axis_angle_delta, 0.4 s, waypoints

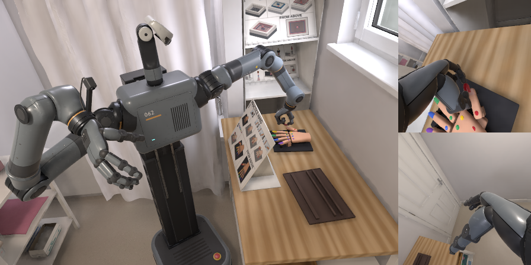R 449 -187 576, 23 77 -59, 88 -43 -22, 96, tips 17 -13 122, 29 106 123, 6 107 125, -18 107 121. L -12 734 63, 25 12 -96, 88 40 28, 10, tips 17 -27 108, 25 -63 109, 6 -44 68, -13 -42 60. Base. Camera 965 -244 953, -76 33 -56, 46 88 -11

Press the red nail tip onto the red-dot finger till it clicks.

right position: 0.0 0.0 0.0
left position: 0.2 0.4 -0.3; rotation: -0.02 -0.16 -0.99 3.1; gripper: 0.6; thumb: 0.1 -0.2 -0.1; index: 0.0 0.3 -0.1; middle: 0.0 0.0 0.0; ring: 0.0 0.0 0.0
base: 0.0 0.0 0.0
